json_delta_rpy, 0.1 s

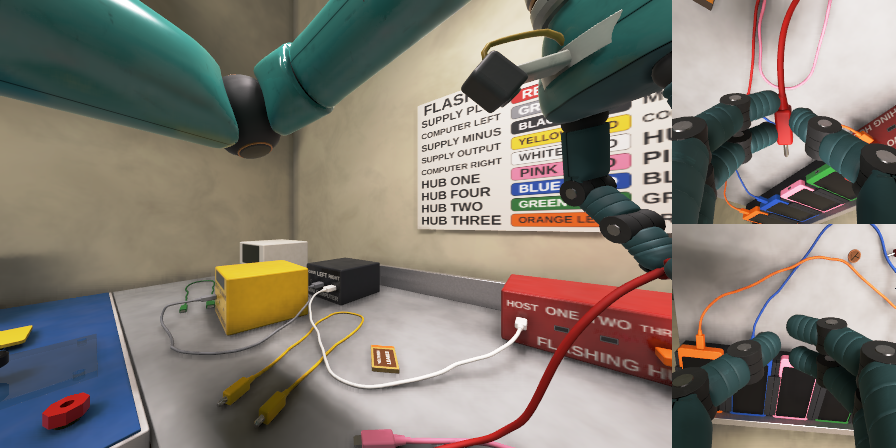R 339 -420 233, 1 0 -100, 18 98 0, 4, tips 0 -11 146, 12 10 147, -12 10 147. L 364 -95 173, 7 -25 -97, 97 25 1, 5, tips 0 12 146, 12 -11 147, -12 -10 147. Base. Head 22 0. Camera 182 34 185, 93 37 0, 37 -93 0

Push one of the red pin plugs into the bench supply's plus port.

{"left": {"position": {"x": -2.7, "y": 12.6, "z": 8.8}, "rotation": {"roll": -1.5, "pitch": -0.4, "yaw": 0.9}, "grip": 0.00}}
